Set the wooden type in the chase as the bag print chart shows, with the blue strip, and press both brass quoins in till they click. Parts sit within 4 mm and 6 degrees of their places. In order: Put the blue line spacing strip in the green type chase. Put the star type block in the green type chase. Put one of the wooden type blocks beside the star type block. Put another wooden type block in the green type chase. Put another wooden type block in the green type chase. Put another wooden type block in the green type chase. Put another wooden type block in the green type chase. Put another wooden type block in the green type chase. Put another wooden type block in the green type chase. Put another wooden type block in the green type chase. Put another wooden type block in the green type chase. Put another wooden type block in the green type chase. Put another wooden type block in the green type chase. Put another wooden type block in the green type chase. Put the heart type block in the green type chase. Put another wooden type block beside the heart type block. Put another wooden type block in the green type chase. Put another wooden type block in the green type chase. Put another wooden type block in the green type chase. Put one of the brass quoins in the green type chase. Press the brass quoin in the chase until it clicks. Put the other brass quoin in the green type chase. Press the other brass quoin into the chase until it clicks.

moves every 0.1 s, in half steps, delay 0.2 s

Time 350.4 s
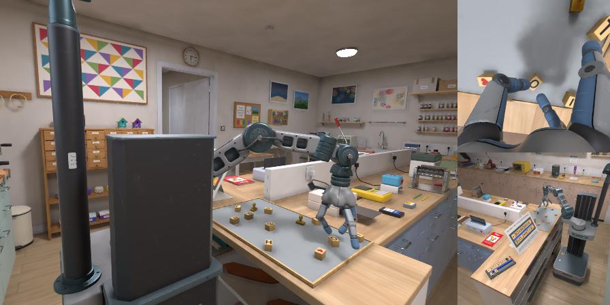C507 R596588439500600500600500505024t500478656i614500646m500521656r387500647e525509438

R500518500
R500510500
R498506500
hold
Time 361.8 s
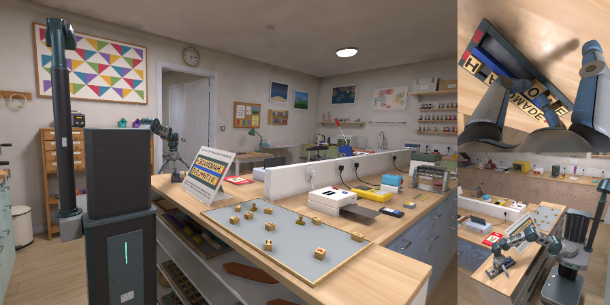C507 R404592668508600502476500597021t500481657i614500646m500520657r387500646e382506600

R500508518498500509500
R496504521
R496502519
R495500515
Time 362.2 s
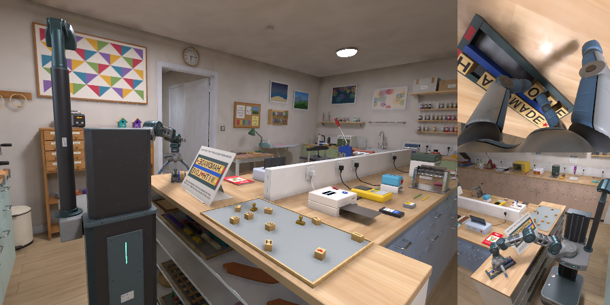C507 R404594670501600500477501597021t500481657i614500646m500520657r387500646e386511603

R496500511
hold
hold
hold
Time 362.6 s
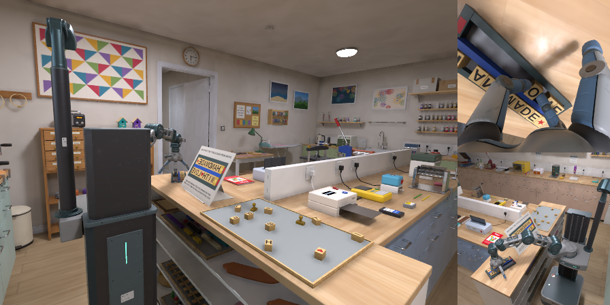C507 R403594673500600500477501597020t500481657i614500646m500520657r387500646e386515605

Rt500501500m500498499
Rt500499500m500499500
Rt500498500m500502500
Rt500497500m500504500
hold
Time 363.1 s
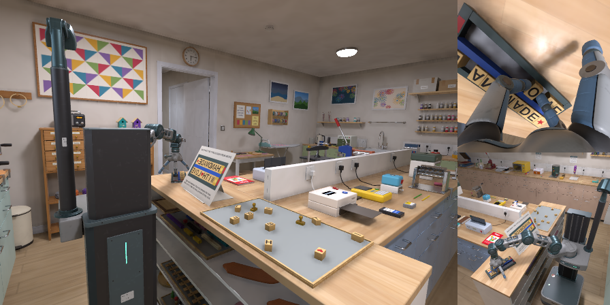C507 R403594673500600500477500597021t500480658i614500646m500520657r387500646e386515605

hold
hold
hold
hold
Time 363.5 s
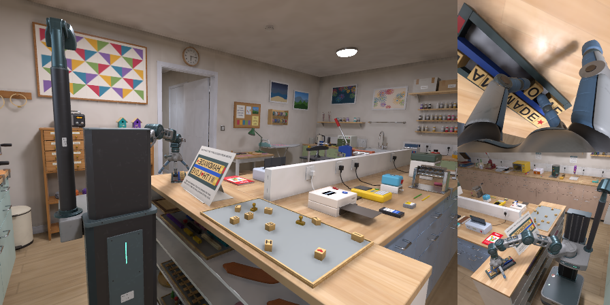C507 R403594673500600500477500597027t500477658i614500646m500523657r387500646e386515605

hold
R500484500500500502500
R500466500
R503448495500502500500i504500497r496500497
R500438490500508500500t500501499i510500492r489500492
R501444475500524500500t500501500i508500494m500499501r493500495
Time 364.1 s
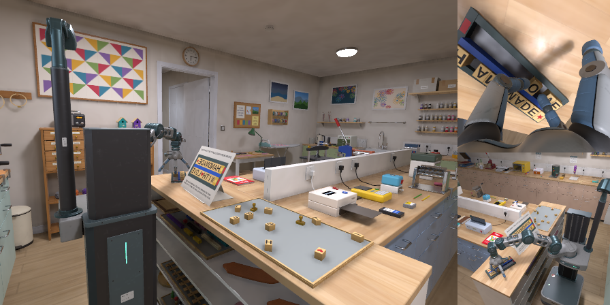C507 R403590673500600500477500597028t500477658i614500646m500524657r387500646e386514604

R504458458500542500500i506500495m500499500r494500495
R507468442500556500500i503500497m500499500r497500497
R507468431498564500500
R509468425498570500500
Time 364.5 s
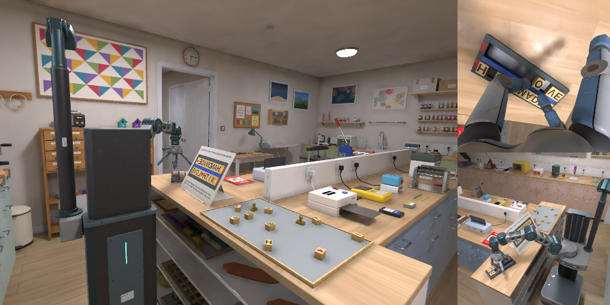C507 R403579667500600501499499600027t500478658i623500639m500523658r378500640e385506599

R511468424498570500500
R513470422498570500500
R515470422498570500500
R517472419498570500500
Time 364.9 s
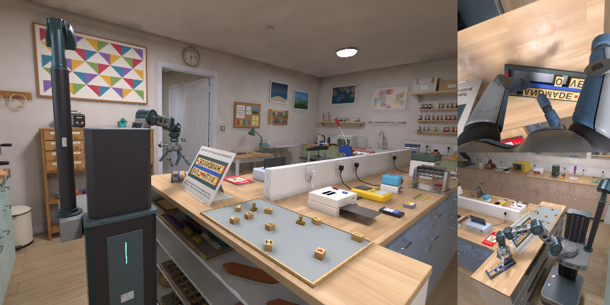C507 R405573651500600501548499588026t500478658i624500638m500523657r376500638e382494586

R520472416498570500500
R524472414498570500500
R526472413498570500500
R527474411498570500500
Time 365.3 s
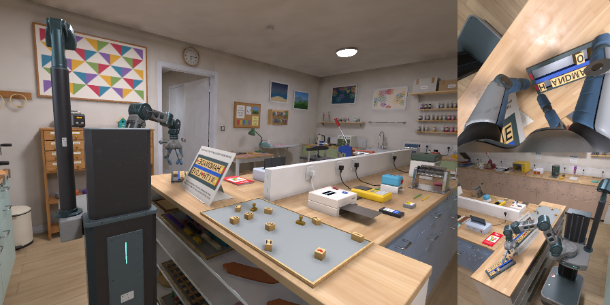C507 R409567634500600501585500553026t500478658i624500638m500523657r376500638e378486573

R529474411498570500500
R531474410498570500500
R533476410498568500500
R537478409498568500500
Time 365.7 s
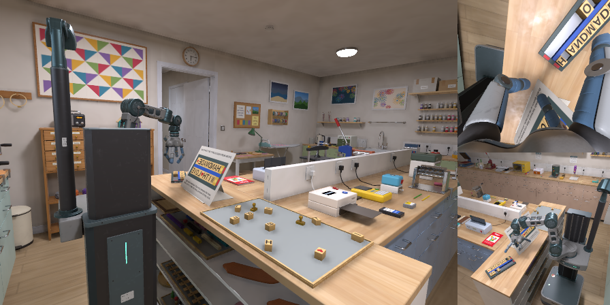C507 R415561615500600501600500503026t500478658i624500638m500523657r376500638e373482560

R539480409498570500500
R541480408498570500500
R543482408498570500500
R545486409498570500500
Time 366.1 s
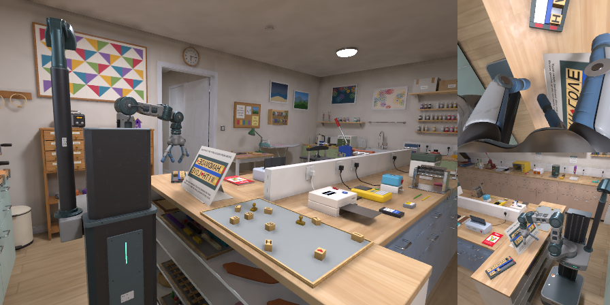C507 R423557596500600501589500454026t500478658i624500638m500523657r376500638e368480550

R551490408498570500500
R557492407498570500500
R562496404498570500500
R568500399498566500500
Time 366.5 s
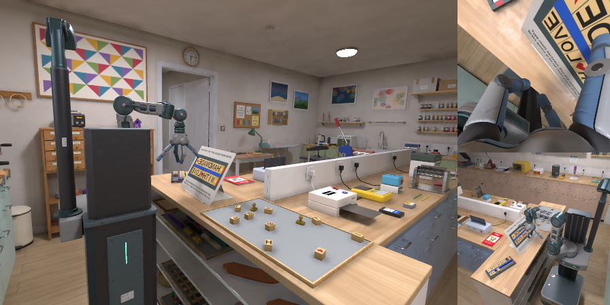C507 R433554576500600501554501416026t500478658i624500638m500523657r376500638e367481547

R571504396498560500500
R573506396498550500500
R575510397498540500500
R580514400500528498500
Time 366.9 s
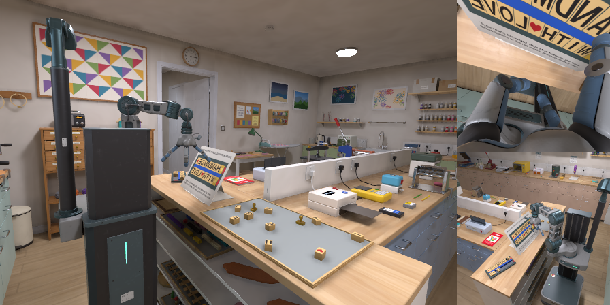C507 R447554555499600501510501401026t500478658i624500638m500523657r376500638e374480547

R583520404
R586524409500490498500
R590530419498470498500
R590534431498450498500
